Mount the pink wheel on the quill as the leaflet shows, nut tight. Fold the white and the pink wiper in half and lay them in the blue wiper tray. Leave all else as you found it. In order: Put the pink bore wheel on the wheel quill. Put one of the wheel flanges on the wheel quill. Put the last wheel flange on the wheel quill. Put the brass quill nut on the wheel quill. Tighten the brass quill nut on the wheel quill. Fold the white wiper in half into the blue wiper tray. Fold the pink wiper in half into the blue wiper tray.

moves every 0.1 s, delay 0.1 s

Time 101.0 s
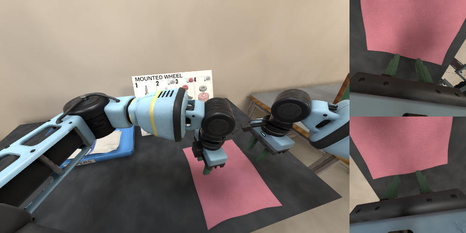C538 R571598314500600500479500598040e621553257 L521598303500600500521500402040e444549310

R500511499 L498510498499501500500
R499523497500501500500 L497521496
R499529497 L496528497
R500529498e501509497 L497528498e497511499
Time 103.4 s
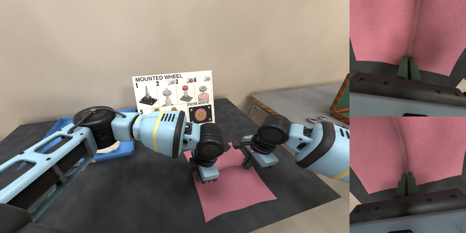C538 R571618313501600500480500598004e621561256 L520617302499600501520501402004e443559310

R499503500499500501500 L501503499499500499495
hold
L501503499500500500500
hold
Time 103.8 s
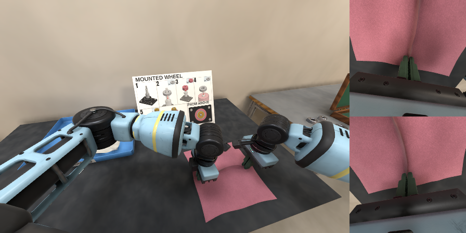C538 R570618313500600500480500598002e621561256 L520617302500600500520500402002e443559310

R500501499 L501501499
R500500499 L501500499
R499499500 L500499499
R499496500500500500500 L500496499
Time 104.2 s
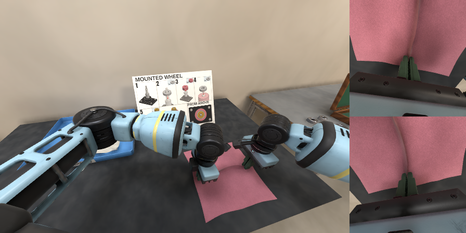C539 R570618312500600500480500598002e621561255 L520617302500600500520500402002e443559310

R500491500 L500491500
R501488500 L500488501
R500486500 L500486500
R500486500 L501486500
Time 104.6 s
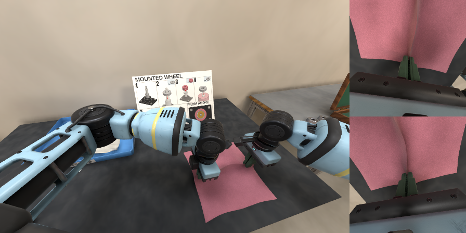C538 R570614312500600500480500598002e621560256 L520613302500600500520500402002e443558310

R500488500 L500488500
R500492500 L500492500
hold
hold
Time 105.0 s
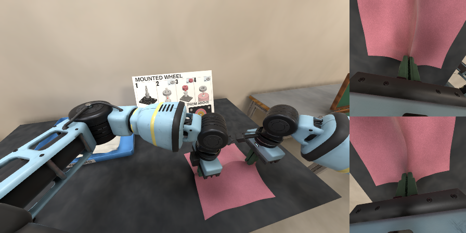C538 R570609312500600500480500598002e622558256 L520608302500600500520500402002e443555310

hold
hold
R500489500 L500489500
R500477500 L500477500
R500467500e501483501 L500467500e500479501
